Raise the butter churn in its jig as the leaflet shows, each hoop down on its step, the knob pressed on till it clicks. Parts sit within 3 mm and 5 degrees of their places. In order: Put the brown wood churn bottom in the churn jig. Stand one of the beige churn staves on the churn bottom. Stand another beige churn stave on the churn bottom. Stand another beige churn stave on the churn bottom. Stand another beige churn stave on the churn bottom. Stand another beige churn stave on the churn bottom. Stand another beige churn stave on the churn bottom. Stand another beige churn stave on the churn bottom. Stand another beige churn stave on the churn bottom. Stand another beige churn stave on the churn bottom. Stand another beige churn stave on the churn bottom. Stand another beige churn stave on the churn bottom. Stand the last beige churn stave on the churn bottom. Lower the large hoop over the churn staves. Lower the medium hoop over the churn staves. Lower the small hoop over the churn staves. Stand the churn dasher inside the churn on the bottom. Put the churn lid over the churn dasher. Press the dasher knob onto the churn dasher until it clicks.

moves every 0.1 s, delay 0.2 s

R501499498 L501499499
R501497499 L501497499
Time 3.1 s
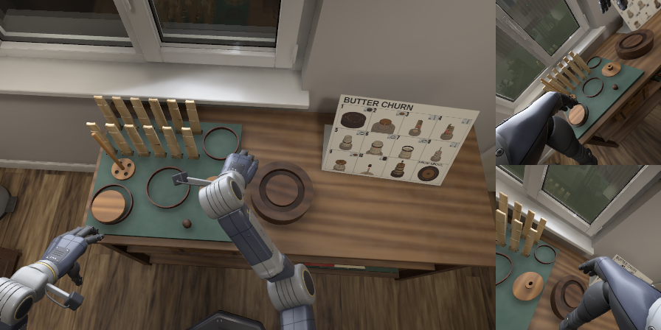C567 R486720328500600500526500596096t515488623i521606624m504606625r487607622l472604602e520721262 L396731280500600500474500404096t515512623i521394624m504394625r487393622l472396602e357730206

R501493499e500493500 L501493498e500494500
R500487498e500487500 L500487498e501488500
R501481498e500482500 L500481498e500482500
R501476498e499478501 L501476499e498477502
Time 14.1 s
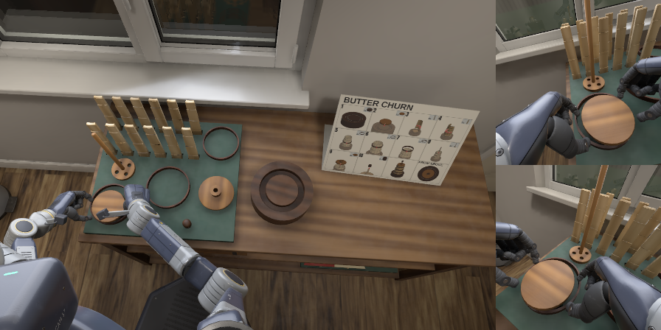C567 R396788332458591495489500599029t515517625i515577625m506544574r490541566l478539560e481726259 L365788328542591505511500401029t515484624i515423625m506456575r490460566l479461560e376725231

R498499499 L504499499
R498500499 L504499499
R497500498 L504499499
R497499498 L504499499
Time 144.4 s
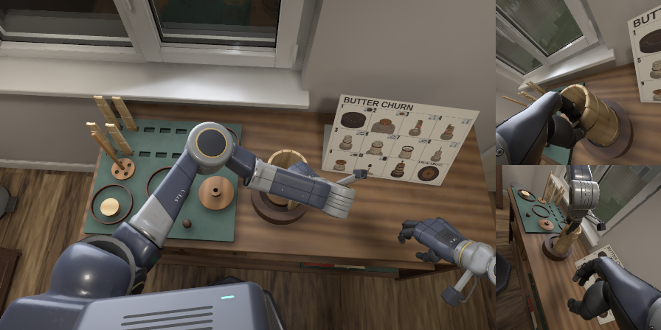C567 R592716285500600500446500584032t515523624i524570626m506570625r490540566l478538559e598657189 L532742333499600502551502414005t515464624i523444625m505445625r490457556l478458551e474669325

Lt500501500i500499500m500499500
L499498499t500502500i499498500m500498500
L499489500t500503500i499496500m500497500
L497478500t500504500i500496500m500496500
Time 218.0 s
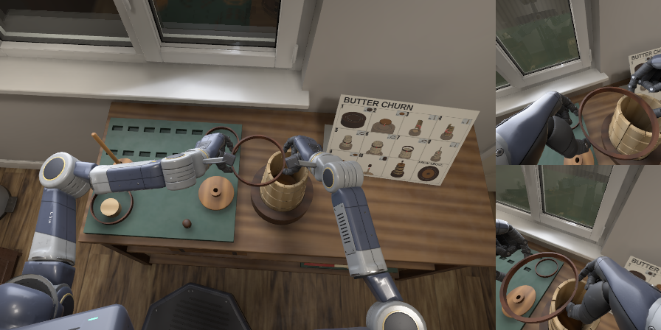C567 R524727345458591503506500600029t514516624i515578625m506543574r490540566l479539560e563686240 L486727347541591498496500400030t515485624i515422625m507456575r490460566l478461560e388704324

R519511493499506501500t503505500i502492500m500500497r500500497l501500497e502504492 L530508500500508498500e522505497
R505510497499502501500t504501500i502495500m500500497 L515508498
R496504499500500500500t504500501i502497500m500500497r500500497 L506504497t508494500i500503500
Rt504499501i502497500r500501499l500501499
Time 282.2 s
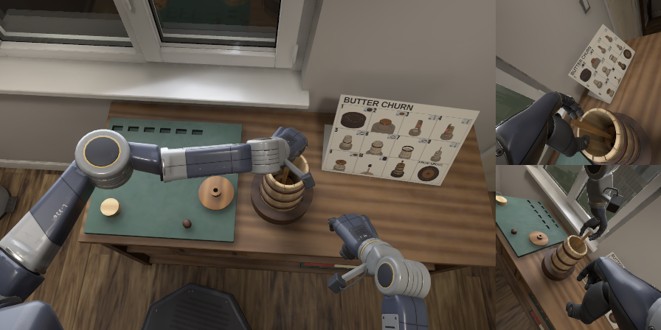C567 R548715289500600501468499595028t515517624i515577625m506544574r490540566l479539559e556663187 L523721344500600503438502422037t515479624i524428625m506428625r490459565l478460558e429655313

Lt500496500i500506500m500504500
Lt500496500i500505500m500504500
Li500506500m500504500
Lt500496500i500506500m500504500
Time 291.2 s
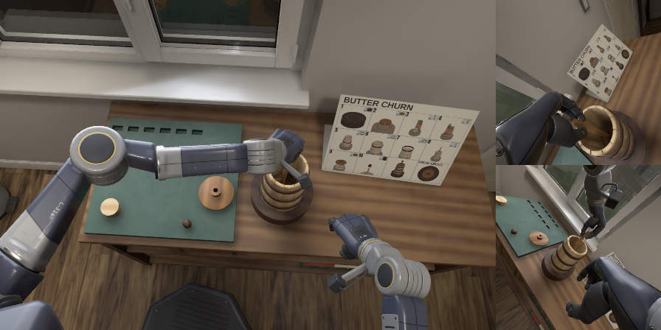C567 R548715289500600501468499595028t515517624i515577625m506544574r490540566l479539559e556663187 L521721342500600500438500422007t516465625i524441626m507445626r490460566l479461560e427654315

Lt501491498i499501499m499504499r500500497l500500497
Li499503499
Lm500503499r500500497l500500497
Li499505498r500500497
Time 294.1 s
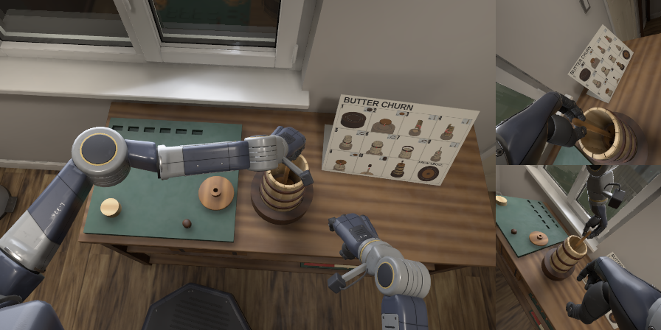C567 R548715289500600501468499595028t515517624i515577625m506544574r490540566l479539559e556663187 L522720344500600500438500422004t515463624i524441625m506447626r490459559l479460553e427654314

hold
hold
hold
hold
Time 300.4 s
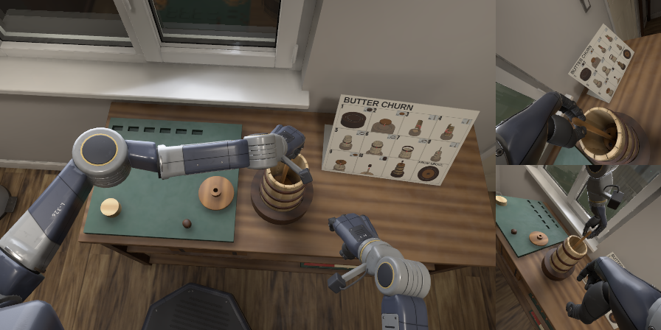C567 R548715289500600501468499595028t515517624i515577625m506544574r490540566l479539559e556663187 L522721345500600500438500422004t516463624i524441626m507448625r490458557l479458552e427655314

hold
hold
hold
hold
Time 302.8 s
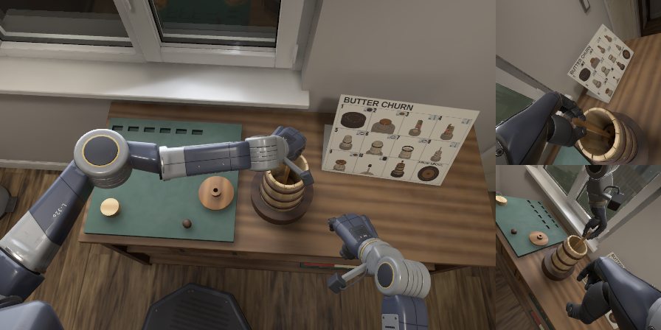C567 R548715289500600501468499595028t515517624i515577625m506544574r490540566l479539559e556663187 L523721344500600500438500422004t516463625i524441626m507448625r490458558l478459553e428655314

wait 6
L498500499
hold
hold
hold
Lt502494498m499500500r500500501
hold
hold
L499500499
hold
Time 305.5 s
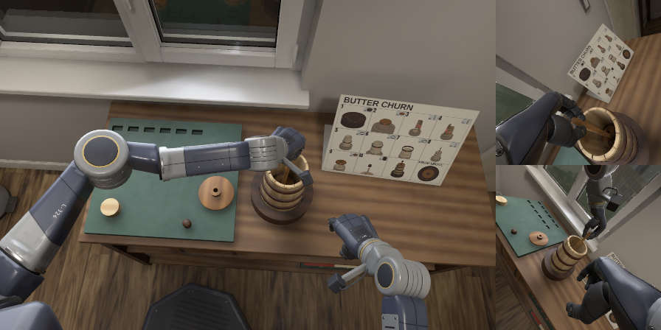C567 R548715289500600501468499595028t515517624i515577625m506544574r490540566l479539559e556663187 L522722344500600500438501422003t516462624i524441626m506447625r490457557l478458552e428656314

Lt500502500i500499500m500499500
Lt500503500i500497500m500497500
Lt500504499i499496499m500495500
Lt500508499i500492499m500487500r500501502l500500501
Lt500513500i500488500m500482500r500503504
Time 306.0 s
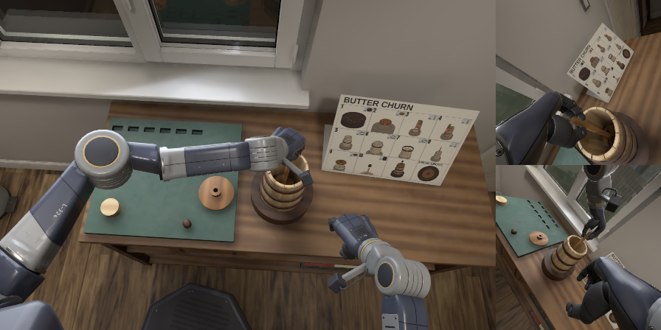C567 R548715289500600501468499595028t515517624i515577625m506544574r490540566l479539559e556663187 L522723344500600500438500422007t515464624i524438626m506446625r490457557l478458552e428656314

Li500492500r500501503l501503504
Lt500508500m500492500r500503504l501501503
L499499499t500504500r500502504l501502505
hold
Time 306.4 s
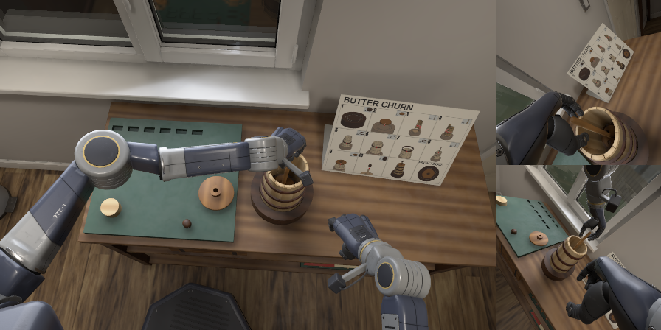C567 R548715289500600501468499595028t515517624i515577625m506544574r490540566l479539559e556663187 L522723344500600500438500422033t515476624i524428625m506428625r490459560l478460554e428656314

Lr500500502l500501504
Lr500500502l500500502
Lr500499501
Lr500499501
Lr500499501
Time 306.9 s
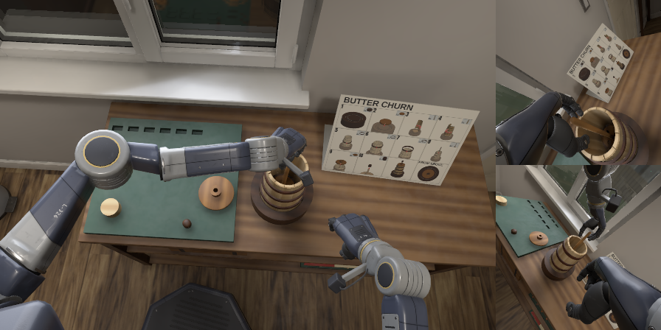C567 R548715289500600501468499595028t515517624i515577625m506544574r490540566l479539559e556663187 L523723344500600500438500422037t515479624i524428625m506428625r490461565l478461559e428656314

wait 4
L498487499
L498474499e499487501
L497465499e498480503
L492465499499498499500
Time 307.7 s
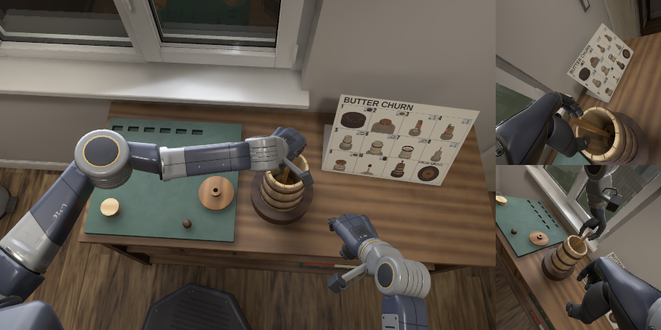C567 R548715289500600501468499595028t515517624i515577625m506544574r490540566l479539559e556663187 L523721344500600500438500422037t515479624i524428625m506428625r490460566l478461559e428655314

L470479499496491495500
L448494500493485489500t500505500i500494500m500495500
L436512501492482487500t500510500i500489500m500489500e433505522
Re500500502 L436523501493482487500e437512514
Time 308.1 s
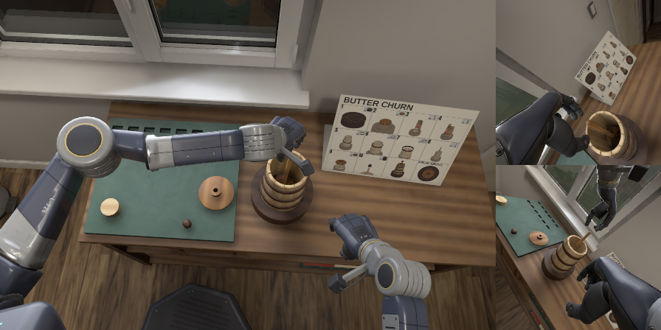C567 R548715288500600501468499595028t515517624i515577625m506544574r490540566l479539559e556664187 L518708344504600498442501418037t515479624i524428625m506428625r490460566l478461559e421648318

L445535499494484488500e446523506
L454545498495486490500e455533500
L462551498496488491500e462538495
L466555499497489492500e468541491
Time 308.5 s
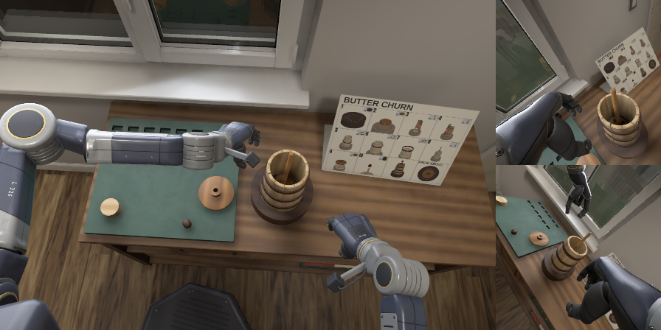C567 R547715289500600501468499595028t515517624i515577625m506544574r490540566l479539559e556663187 L493717345524597492466501406056t515488624i524418625m506417625r490460566l478461559e393653324

L467555499498490493500e471544486
L467556498499491493500e472547481
L470555499500491493500e476546477
L475554499500492494500e483544474
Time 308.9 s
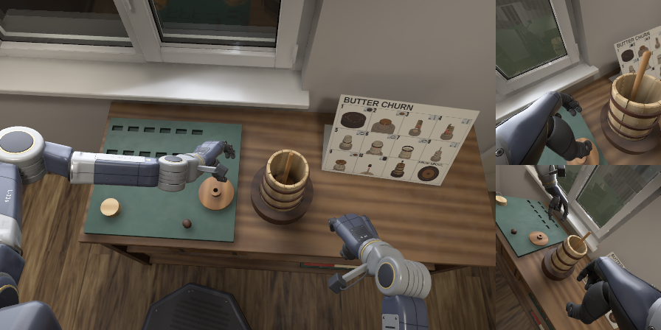C567 R548715289500600501468499595028t515517624i515577625m506544574r490540566l479539559e556664187 L478740344537592493482500402057t515489624i524417625m506417625r490460566l478461559e378671320

L483553498500495496500e493539475
L490551498500497497500e502533478
L494542499
L497530499
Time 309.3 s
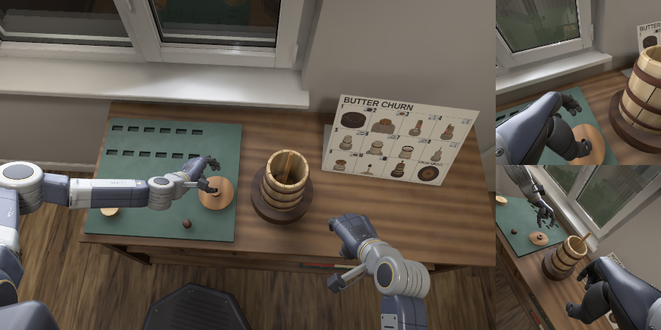C567 R548715289500600501468499595028t515517624i515577625m506544574r490540566l479539559e556664187 L468764344546589497493500400058t515489624i524417625m506417625r490460566l478461559e370690310

L498515499
hold
hold
hold
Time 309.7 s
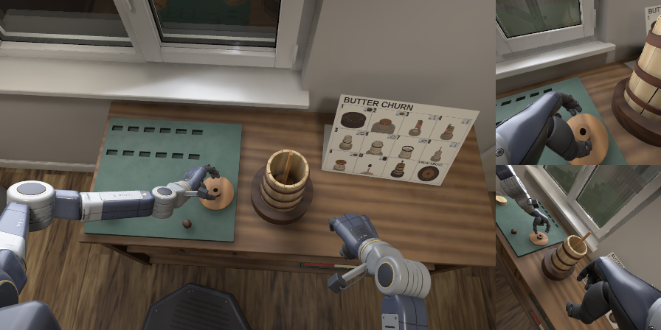C567 R548715289500600501468499595028t515517624i515577625m506544574r490540566l479539559e556664187 L467778344547588497494500400058t515489624i524417625m506417625r490460566l478461559e372698304

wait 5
L500499500
hold
hold
L499500499
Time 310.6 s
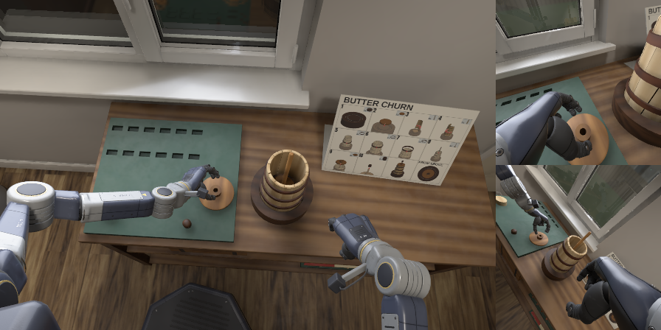C567 R548715289500600501468499595028t515517624i515577625m506544574r490540566l479539559e556664187 L467778344547588498494500400058t515489624i524417625m506417625r490460566l478461559e373698304

hold
L499501499
L499506499
L499512499
L499516499
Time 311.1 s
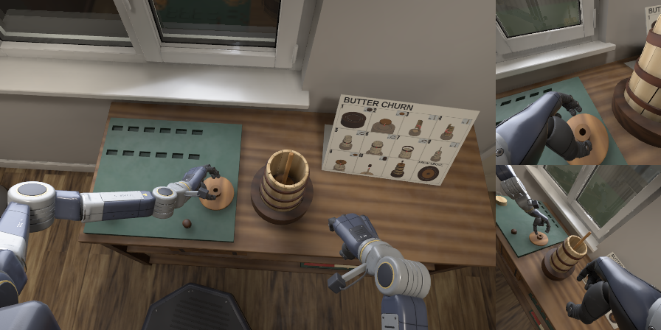C567 R548715289500600501468499595028t515517624i515577625m506544574r490540566l479539559e556664187 L467779344547588498494500400058t515489624i524417625m506417625r490460566l478461559e373699303

L499516499t500495500i500505500m500504500e508506497
L499514499t500494500m500505500e508505498
L499512499i500505500e506506496
L498507499t500496500i500505500m500505500e504504497
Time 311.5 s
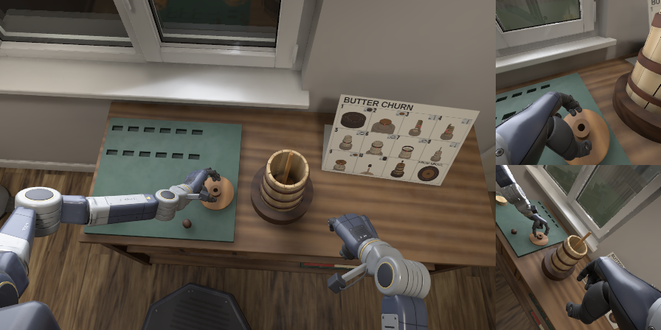C567 R548715289500600501468499595028t515517624i515577625m506544574r490540566l479539559e556664187 L467785344547588497494500400054t515487624i524419625m506418625r490460566l478461559e375701302

L499502499500500500500t500496500i500505500m500504500e502501499
Lm500505500
L499499499t500497500i500504500m500504500
Lt500497500i500504500m500504500
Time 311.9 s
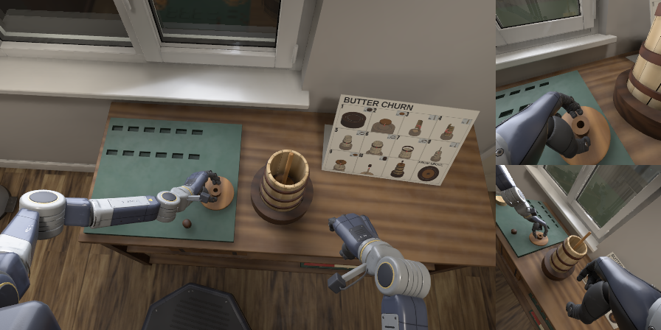C567 R548715289500600501468499595028t515517624i515577625m506544574r490540566l479539559e556664187 L467788344547588497494500400041t515481624i524426625m506425625r490460566l478461559e377703300

Lt500497500i500504500m500504500
Lt500497500i500504500m500504500
Lt500497500i500504500m500504500
Lt500501500i500499500m500504500
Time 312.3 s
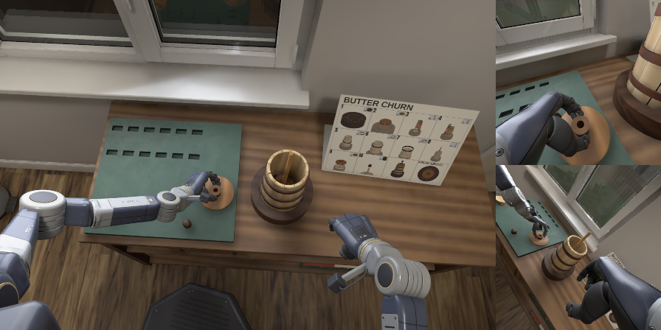C567 R548715289500600501468499595028t515517624i515577625m506544574r490540566l479539559e556664187 L467788344547588497494500400033t515479624i524430625m506430625r490460566l478461559e377703301

Lt500498500i500501500m500501500
Lt500491499i499504499m500503499r500500499l501500499
Lt501484497i499508499m500505498r500500497l501500497
L499499499m500506498
L499495499t501484496i499508498m500508497r500500497
L499489499i499509498r500500497l501500498
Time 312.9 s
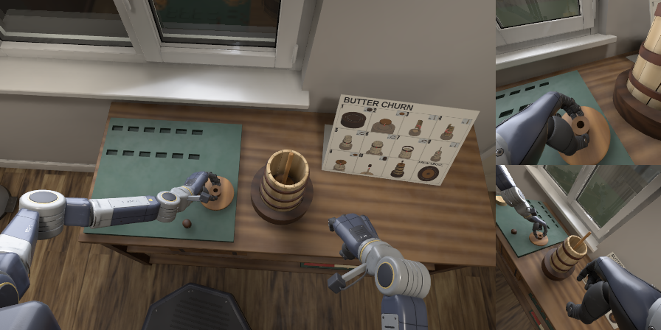C567 R548715289500600501468499595028t515517624i515577625m506544574r490540566l479539559e556664187 L467788344547588497494500400031t515477624i524431625m506431625r490460564l479461558e377703301

L498479500l501499498
L498470500r500500497l500499498
L499461499t502484497r500500497l500500498e489479516
L501456499t502483496i499509498m500509498l500500498e490474519
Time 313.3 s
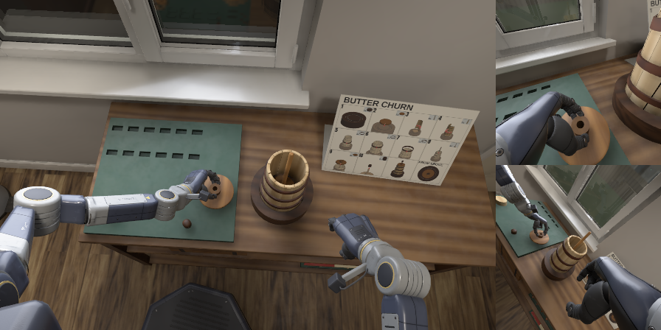C567 R548715289500600501468499595028t515517624i515577625m506544574r490540566l479539559e556664187 L467782344547588498494500400030t515477624i524432625m506432625r490460561l479460555e375701302

L504452500500501500500r500499498l500499498e493471519
L507449500500502500500r500499498l500499498e496469519
L509447500500503500500e498468519
L509446499500503500500e500467518
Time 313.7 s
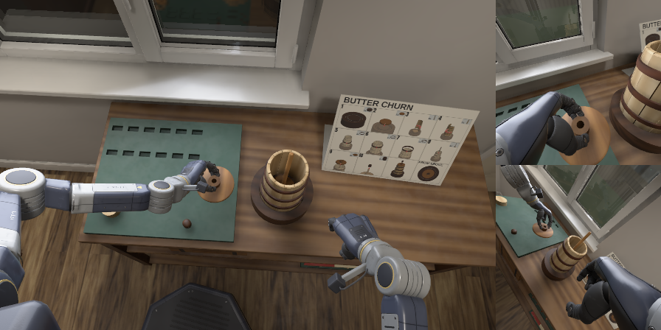C567 R548715289500600501468499595028t515517624i515577625m506544574r490540566l479539559e556663187 L469759344547588497493501400030t515477624i524432626m506432626r490459558l479459552e370688311

L508446499500502500500m500509497r499499499l500499499e501466516
L508446499500502500500e502466514
L509446499500503500500e504466513
L510446499500503500500r500498499e506467511
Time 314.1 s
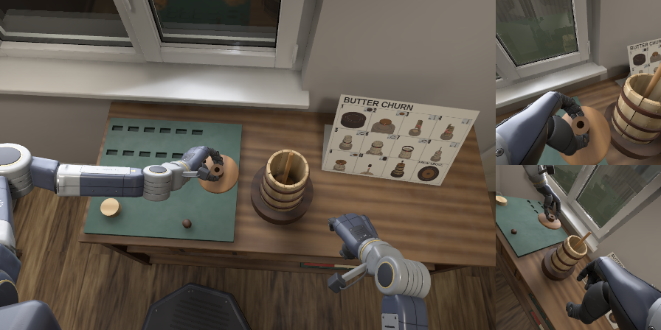C567 R548715289500600501468499595028t515517624i515577625m506544574r490540566l479539559e556663187 L473736344547588496490501401030t515477624i524432626m506432626r490459556l478458551e370673318

L511446500500503500500e506467509
L514448500500503499500e509466508
L522454499499505499500e517471507
L531462499499507500500e526476507
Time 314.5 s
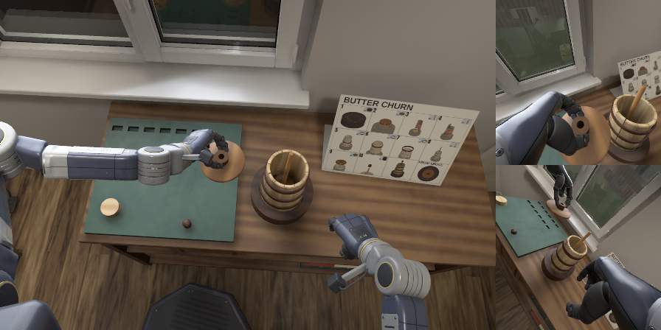C567 R548715289500600501468499595028t515517624i515577625m506544574r490540566l479539559e556664187 L478716344546588494486501401030t515477624i524432626m506432626r490457556l478458551e371662321

Re502498503 L540474500500509500500e533485505
L545485500501511500500e537493504
L547492501501511499500e540498501
L547497501500511499500e541503499
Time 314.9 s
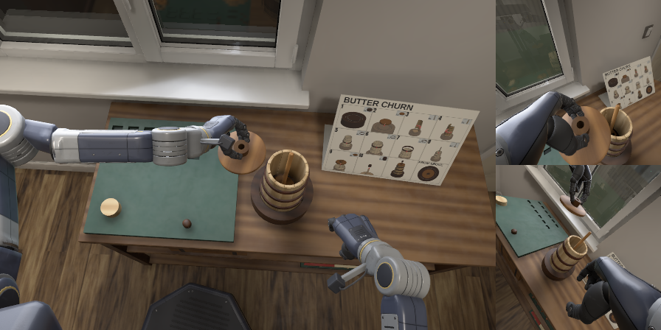C567 R548715289500600501468499595028t515517624i515577625m506544574r490540566l479539559e556664187 L493702344545588488474500403030t515477624i524432626m506432626r490457556l478458551e382652324

L546499501500511499500e542505496
Re501504502 L544501500500510500500e542507493
L534503500501508500500e533506493
L521507500501505499500e523508495
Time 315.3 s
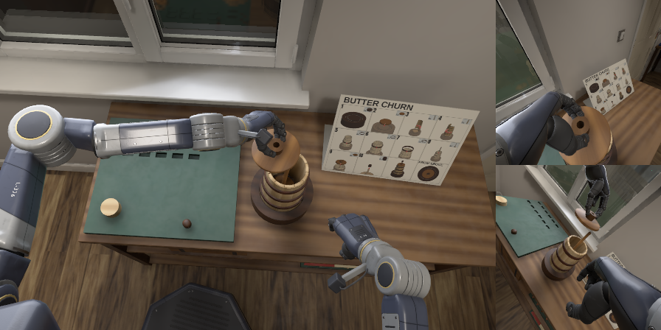C567 R548715289500600501468499595028t515517624i515577625m506544574r490540566l479539559e556662187 L514701344543588480458499409030t515477624i524432626m506432626r490457556l478458551e400652324

L508504501
hold
L497498500
hold
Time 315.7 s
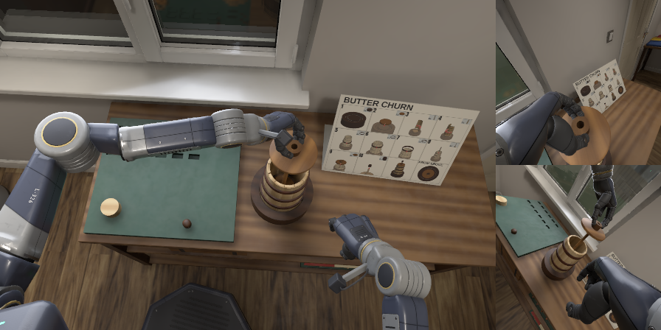C567 R548715289500600501468499595028t515517624i515577625m506544574r490540566l479539559e556664187 L523703344541588478452500412030t515477624i524432626m506432626r490457556l478458551e410654322

R499500499
hold
hold
Lt503483496m499509496
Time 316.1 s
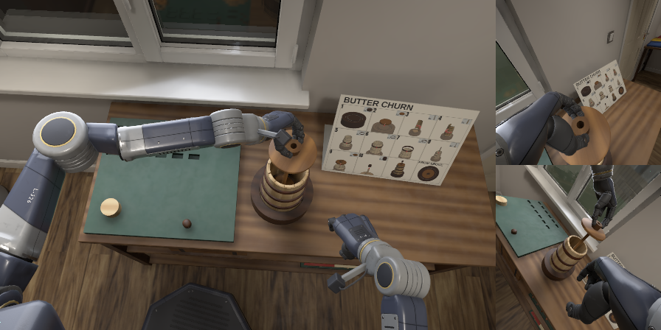C567 R548715289500600501468499595028t515517624i515577625m506544574r490540566l479539559e556664187 L523703344542588478453500412030t515477624i524432626m506432626r490457556l478458551e410654322

hold
hold
hold
L499501499501500501500
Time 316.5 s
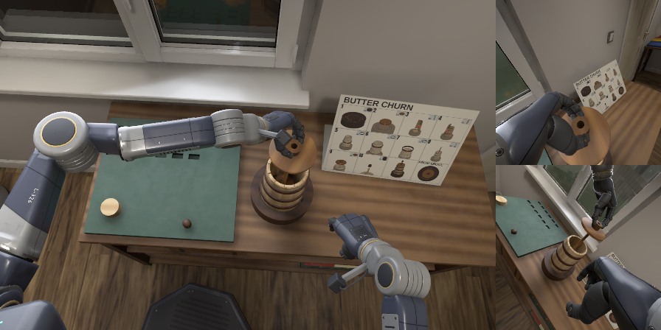C567 R548715289500600501468499595028t515517624i515577625m506544574r490540566l479539559e556664187 L523703344542588478453500412030t516477624i524432626m506433625r490457556l478458551e410654322

L500503499503500502500
L500505499
L499505499501500501500
L498506499
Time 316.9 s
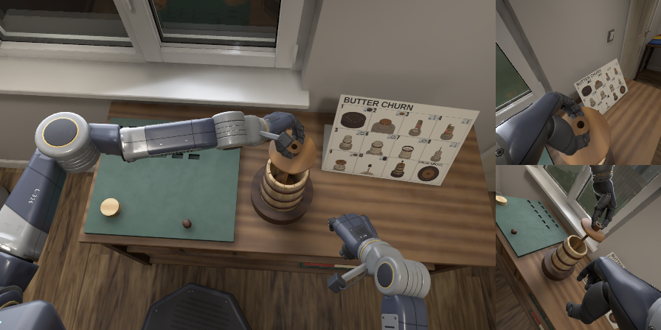C567 R548715289500600501468499595028t515517624i515577625m506544574r490540566l479539559e556664187 L523704344540589480453502412030t517477624i524432626m505433625r490457556l478458551e411654321

L498505499
L498505499t500482496
L498506499
L498510499
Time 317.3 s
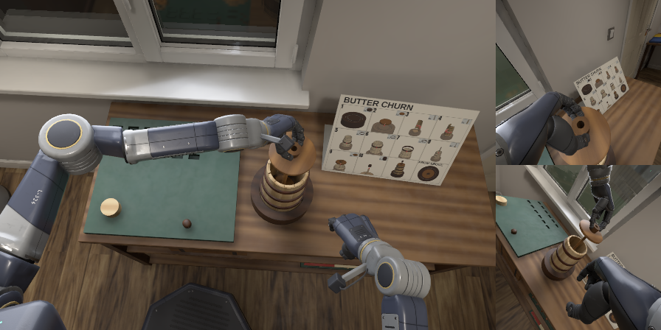C567 R548715289500600501468499595028t515517624i515577625m506544574r490540566l479539559e556664187 L523707345539590480453501412030t516477624i524432626m505433625r490457556l478458551e412656321

L498514499
L498518498
L498522498e503509498
L499523498
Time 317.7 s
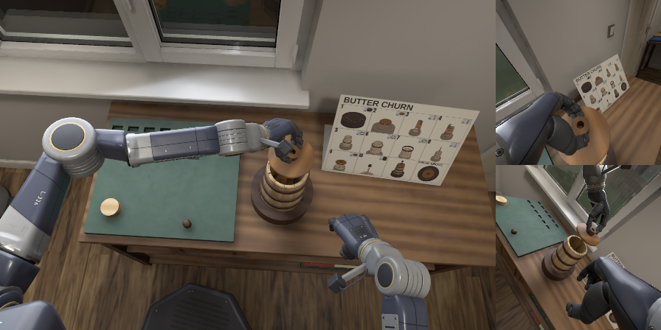C567 R548715289500600501468499595028t515517624i515577625m506544574r490540566l479539559e556664187 L523713344539590480453501412030t515477624i524432626m505432625r490457556l478458551e412658321

L499522498
L498518499
L498514499
L498511499
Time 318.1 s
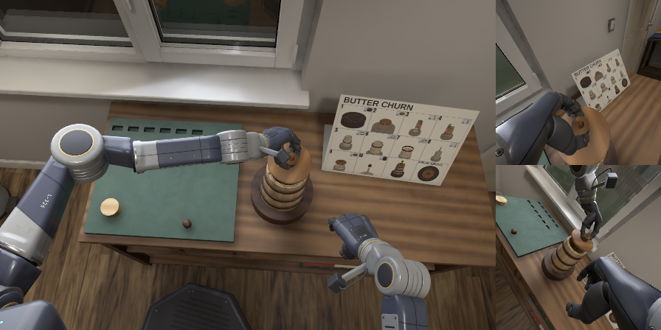C567 R548715289500600501468499595028t515517624i515577625m506544574r490540566l479539559e556664187 L523724344539590480453501412030t515477624i524432626m505432625r490457556l478458551e413664320

L499510499
L499505499
hold
hold
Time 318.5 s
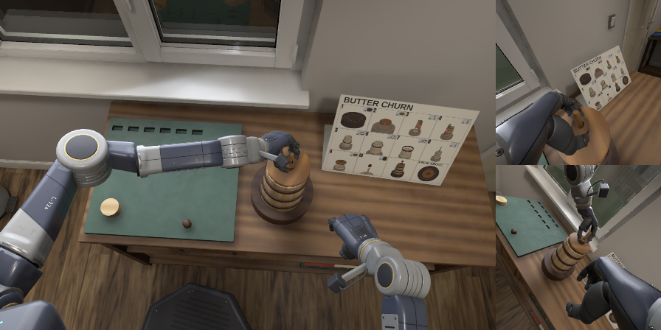C567 R548715289500600501468499595028t515517624i515577625m506544574r490540566l479539559e556664187 L523728344539590480453501412030t515477624i524432626m505432625r490457556l478458551e414666319

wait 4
L498501499
L497503499
L497503499
L498502500
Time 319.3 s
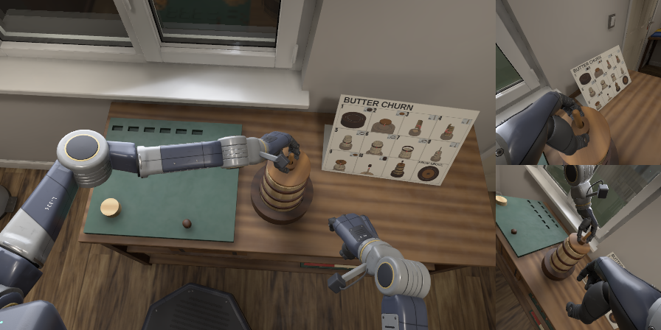C567 R548715289500600501468499595028t515517624i515577625m506544574r490540566l479539559e556664187 L523728344540590480453501412030t515477624i524432626m505432625r490457556l478458551e414667319

L498502500
L498502499
Le503498500
Lt501484496i499508498m500509498
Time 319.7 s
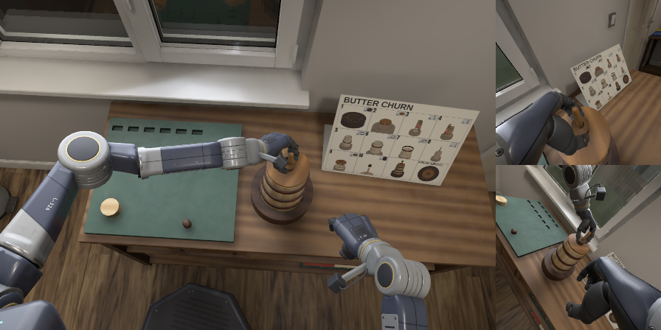C567 R548715289500600501468499595028t515517624i515577625m506544574r490540566l479539559e556664187 L523730344539590480453501412026t515475624i524433625m505433625r490457555l478458551e414668318

hold
hold
hold
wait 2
Lt500490498i499505499m500505499
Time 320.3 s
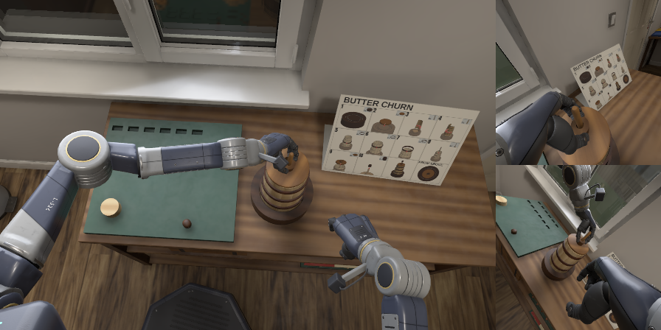C567 R548715289500600501468499595028t515517624i515577625m506544574r490540566l479539559e556664187 L523730345539590480453501412028t516476625i524433626m505433625r490457555l478458551e414667319

Lt500499500i500501500m500501500
L499499498t500501500i500499500m500499500
Lt500501500i500497500m500498500
Lt500502499i500496499m500497499
L497498499t500506499i500491499m500492499r500501502l500501501
L492494502t500512499i500486499m500485499r500504504l501503503
L485489506t500510500i500489500m501488500r500501505l500502505
L478484510m501494500r500501504
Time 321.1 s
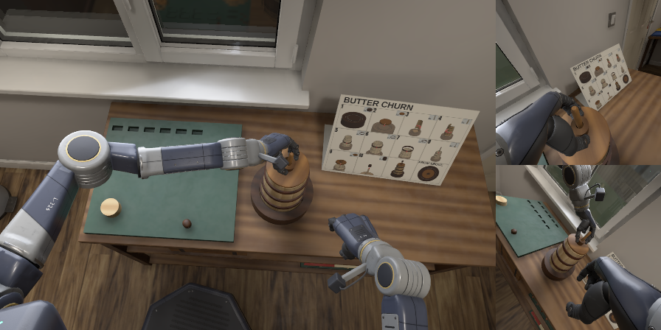C567 R548715289500600501468499595028t515517624i515577625m506544574r490540566l479539559e556664187 L523730344539590480453501412037t515480624i524428625m505428625r490457556l478458551e414667319

L473482512r500500506l500500502
L473482512l500500502e477489507
L477483510t500499500r500501504
L487480505r500500502l500500502
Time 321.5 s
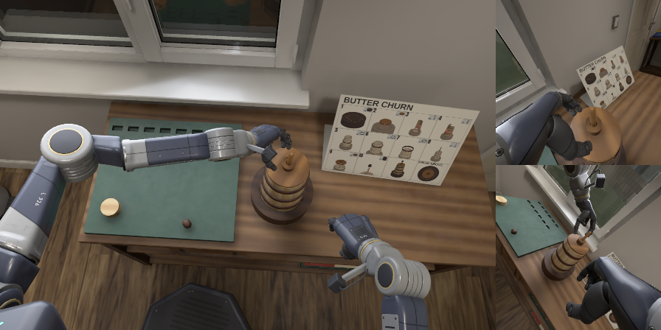C567 R548715289500600501468499595028t515517624i515577625m506544574r490540566l479539559e556664187 L515724349540590480453502412058t515490624i524417625m506417625r490459562l478461556e405665322

L495474500
L494469497500500501500l501500502e493482502
L487468492501501502500e489478503
L470481483503501505500e477479503
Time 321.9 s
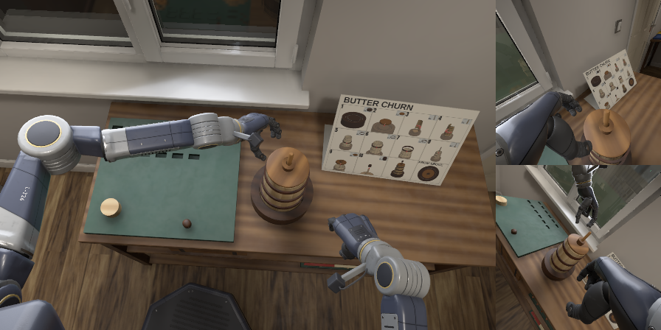C567 R548715289500600501468499595028t515517624i515577625m506544574r490540566l479539559e556664187 L509714351540590480453502412057t515489624i524417625m506417625r490460566l478461558e398658324

L453498474504502509500i500501500l500500501
L445507470505502510500t500494500i499503500m500502500
L445513469505502510500t500498500e465490497
L449522471505503509500t500493500i500503500m500503500l500500499e469496496
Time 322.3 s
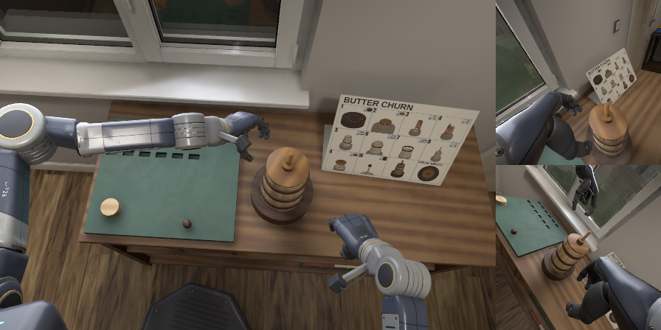C567 R548716289500600501468499595028t515517624i515577625m506544574r490540566l479539559e556664187 L497708345532593484451501413057t515489624i524417625m506417625r490460566l479461559e388651324

L454532474504502509500t500501500i500501500m500501500l501500500e475505496
Re501499502 L460542477503502508500e481514496
L465549479503502507500i500499500l500500501e486522496
L467550481503502506500e487526495
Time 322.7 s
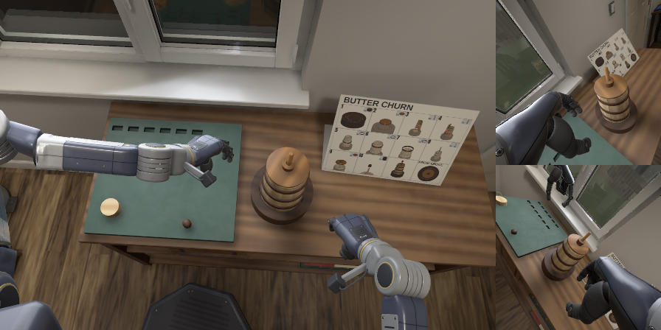C567 R548715289500600501468499595028t515517624i515577625m506544574r490540566l479539559e556663187 L474717333519598490449502414049t516484624i524420625m506420625r490460566l479461559e374650323

L467551481503501506500e487531493
L467552481503501506500e488533491
L468552482503501506500e489534489
L472553484503501505500e491533488
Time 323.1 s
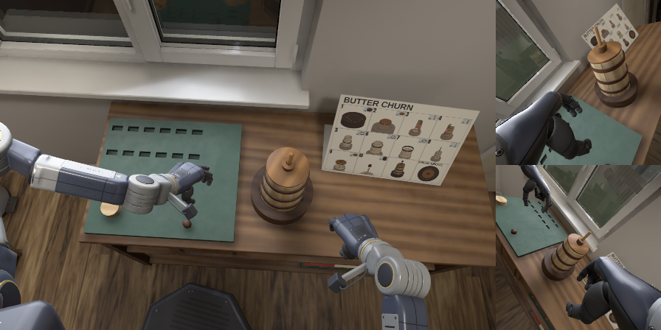C567 R548715289500600501468499595028t515517624i515577625m506544574r490540566l479539559e556664187 L460739325509599495447500415052t515487624i524420625m506420625r490460566l479461560e367661320

L476553486503501504500e495533487
L483552490502501503500e499532487
L489550493501501502500e503531487
L495541496e505525489
